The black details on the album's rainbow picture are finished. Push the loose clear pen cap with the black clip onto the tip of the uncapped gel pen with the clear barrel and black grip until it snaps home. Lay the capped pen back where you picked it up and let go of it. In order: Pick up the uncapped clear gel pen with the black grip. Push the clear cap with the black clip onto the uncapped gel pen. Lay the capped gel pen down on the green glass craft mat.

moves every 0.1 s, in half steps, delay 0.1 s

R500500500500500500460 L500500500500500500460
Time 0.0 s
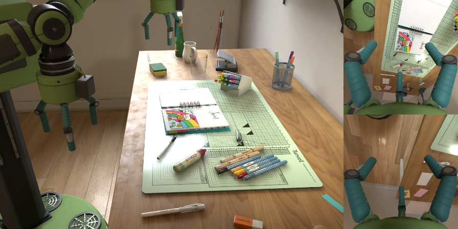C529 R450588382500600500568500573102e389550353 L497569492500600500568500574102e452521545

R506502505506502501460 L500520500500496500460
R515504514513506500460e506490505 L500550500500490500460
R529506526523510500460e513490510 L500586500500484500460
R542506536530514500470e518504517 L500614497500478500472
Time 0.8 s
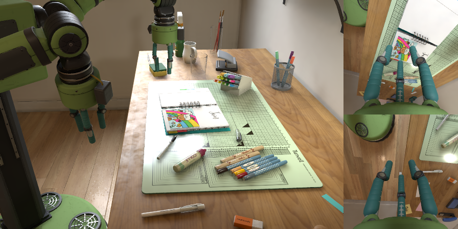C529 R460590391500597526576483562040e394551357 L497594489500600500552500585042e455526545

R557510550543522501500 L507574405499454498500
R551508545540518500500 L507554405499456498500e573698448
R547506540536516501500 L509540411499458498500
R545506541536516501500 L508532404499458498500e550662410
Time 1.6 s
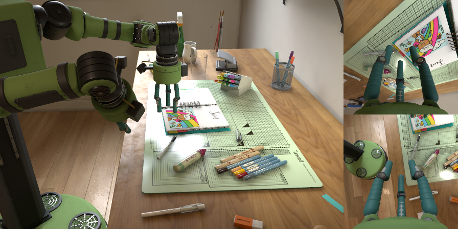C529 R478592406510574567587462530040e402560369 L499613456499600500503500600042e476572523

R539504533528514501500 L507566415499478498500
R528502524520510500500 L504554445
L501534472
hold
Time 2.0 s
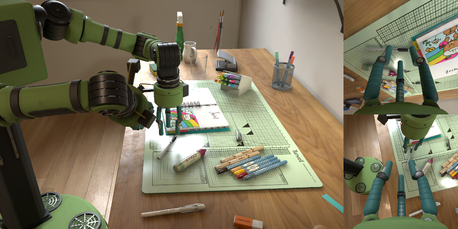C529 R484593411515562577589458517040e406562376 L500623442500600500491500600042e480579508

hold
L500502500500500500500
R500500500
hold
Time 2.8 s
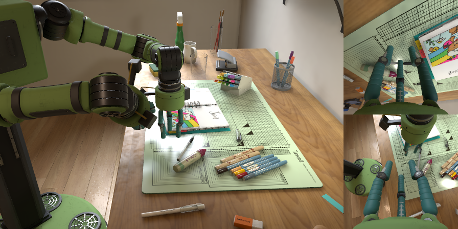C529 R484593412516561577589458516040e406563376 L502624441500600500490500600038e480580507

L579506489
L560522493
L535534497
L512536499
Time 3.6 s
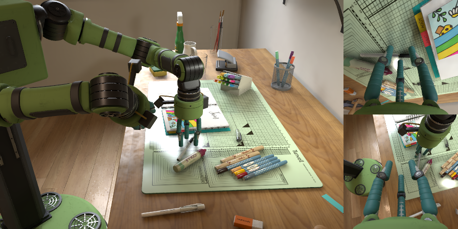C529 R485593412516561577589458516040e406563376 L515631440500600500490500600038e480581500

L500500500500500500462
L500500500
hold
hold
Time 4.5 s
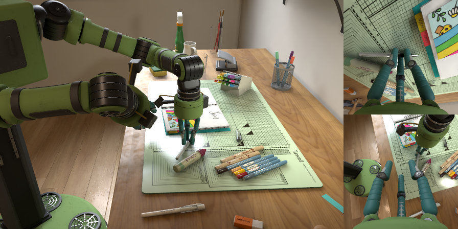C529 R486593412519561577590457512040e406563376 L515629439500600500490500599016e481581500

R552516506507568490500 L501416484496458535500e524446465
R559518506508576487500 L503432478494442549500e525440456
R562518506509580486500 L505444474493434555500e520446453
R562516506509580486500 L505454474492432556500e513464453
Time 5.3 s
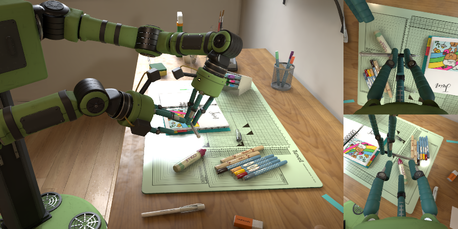C529 R505600414577551539563449442040e396577366 L516609433456588480436486576016e486568487

R574532519504528492500
R569534519
R560534517
R541524512
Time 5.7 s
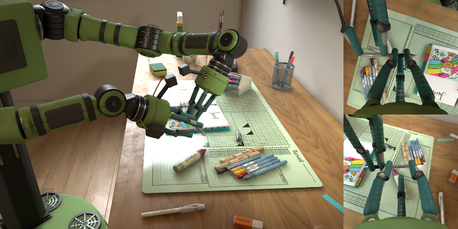C529 R517605417584547527551448431040e402580378 L516607431452584474430482569016e486568485

R522512506
hold
L499500498
hold
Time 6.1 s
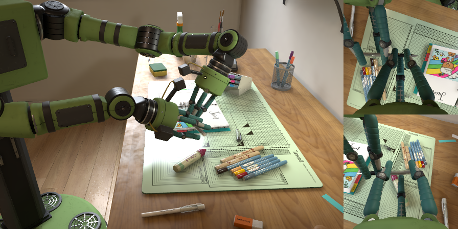C529 R521607418584546527550448431040e406578384 L516607431452584474430482569016e486568485

hold
R502502499500502500460
hold
hold
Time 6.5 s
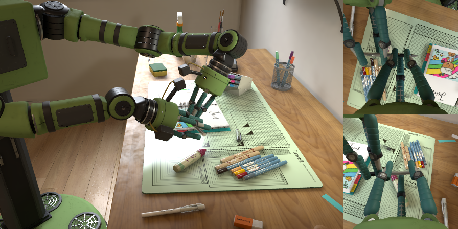C529 R521607418585546526550448431029e406578384 L516607431452584474430482569016e486568485

hold
hold
hold
L500500500498498501519
R500498500
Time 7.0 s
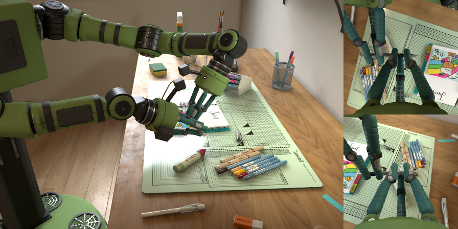C529 R521607418585546526550448431015e406578384 L516607431452584474430482569016e486568485

hold
L500500500500500500500
L505490504
L518468511
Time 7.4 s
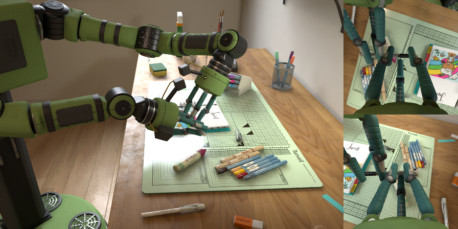C529 R521607418585546526550448431015e406578384 L516607431452583473430482569035e486568485

L538458521502506493535
L560468530505516476500
L576496538510528460500
L585524541514538445500
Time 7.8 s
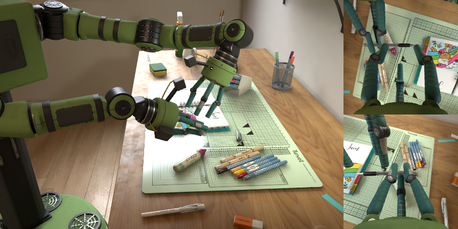C529 R521607418585546526550448431015e406578384 L523602435456587477432485572069e487562482

L588544542516544438500
L591556542517546435500
L590564540516544438500
L590574540514538445500
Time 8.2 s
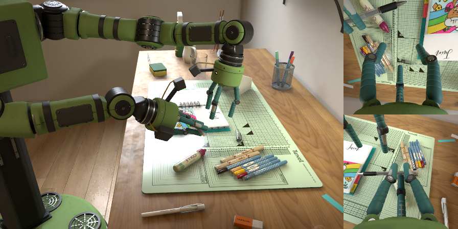C529 R521607418585546526550448431015e406578384 L537608442485598492449499586070e487560482

L582578536509530456500
L567576530506520471500
L546560521
L526536511
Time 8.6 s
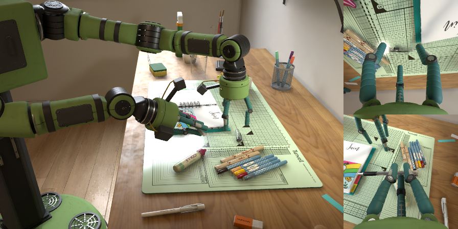C529 R521607418585546526550448431015e406578384 L550621447507600497465505593070e486565485

L511516504
hold
hold
hold
L506512498498498504471
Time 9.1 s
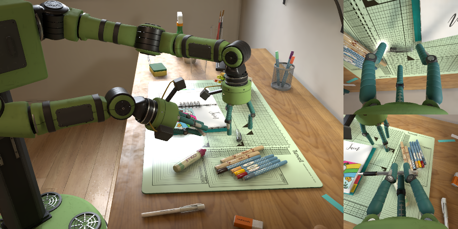C529 R521607418585546526550448431015e406578384 L552624448508600498465505594070e486566483

L508522497496496508500
L505528496
L502528499
L500526500
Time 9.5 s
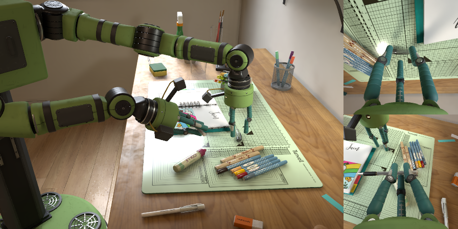C529 R521607418585546526550448431015e406578384 L553627448505600496464506593041e486565476

L501522502
hold
hold
hold
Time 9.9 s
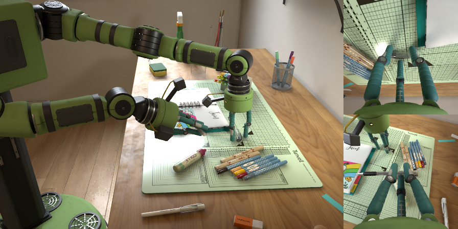C529 R521607418585546526550448431015e406578384 L553631448505600496464506593041e485565473

L498500501500500500460
hold
hold
hold
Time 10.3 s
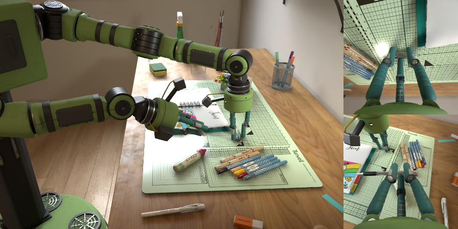C529 R521607418585546526550448431015e406578384 L553631448505600496464506593026e485566474

hold
hold
L500470500
L498440501500506500500
L489424506499528498500
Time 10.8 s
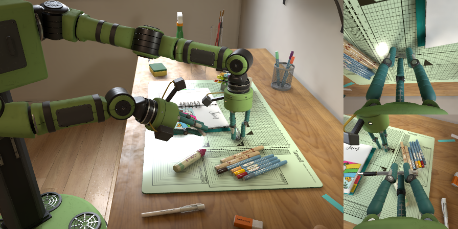C529 R521607418585546526550448431015e406578384 L553629448505600496464506593025e485566475

L476434511497552500500e506488585
L464456515496572498500e502502593
L458476517496582498500e497502590
L456488518496586498500
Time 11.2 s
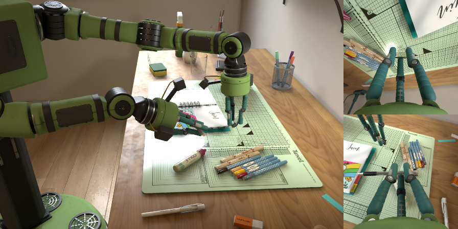C529 R521607418585546526550448431015e406578384 L549618449505600493493507599025e487564487

L458492517495588496500
L458492517495588496500
L458492517495588496500
L458492517495588496500
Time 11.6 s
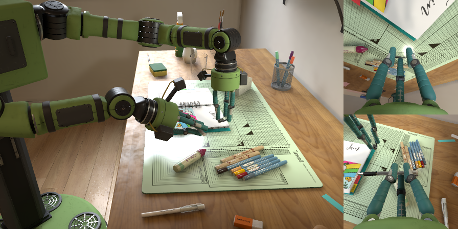C529 R521607418585546526550448431015e406578384 L542616452503599489542509590025e485565500

L458492517496588495500
L459492518496588495500
L459492518496588495500
L458492517496588498500
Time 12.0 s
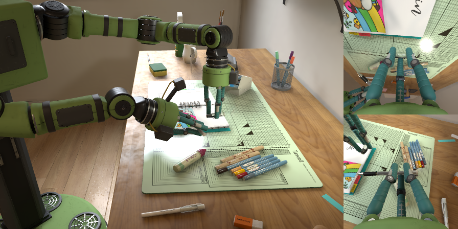C529 R521607418585546526550448431015e406578384 L535615455499599486581509558025e484565509

L456492518496588498500
L456492518495586496500
L459492518495586496500
L459492518496588495500
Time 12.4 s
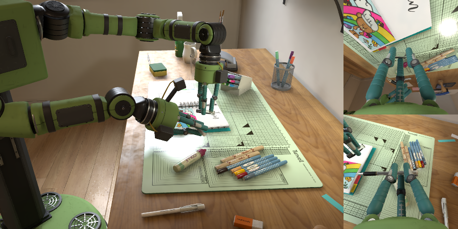C529 R521607418585546526550448431015e406578384 L528614458494599485599508510025e482564515

L459492518496588495500
L455492516496588495500
L451492511495584496500e489484528
L438488491496570498500
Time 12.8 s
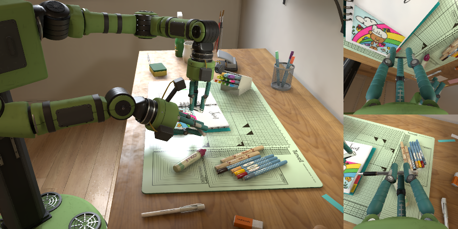C529 R521607418585546526550448431015e406578384 L521612461490599487592504460025e480563520

L431484467499550498500
L442484446500528500500
L466486438
L487490452
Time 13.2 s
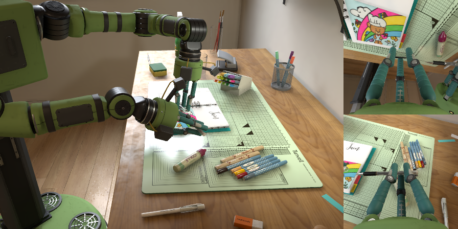C529 R521607418585546526550448431015e406578384 L510610456488599489577503436025e479561521

hold
hold
hold
hold
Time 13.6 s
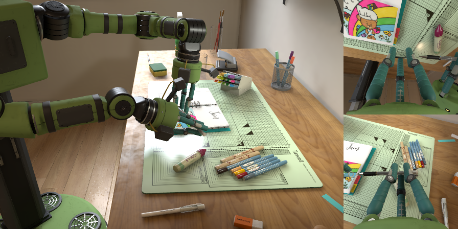C529 R521607418585546526550448431015e406578384 L510609451487599489577503436025e481562517

hold
L503498488
L508496477
L512494466
L516496461
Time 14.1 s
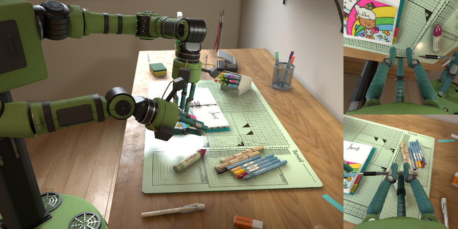C529 R521607418585546526550448431015e406578384 L510609450487599489577503436025e482563515

L516496458
L515496459
L512496466499500498500
L511498472
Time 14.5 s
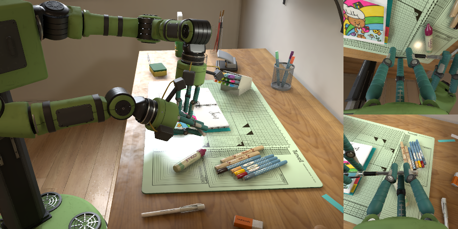C529 R521607418585546526550448431015e406578384 L512608443487599489577503436025e484564508

L509498478
L508498481
L507498482
L507498482
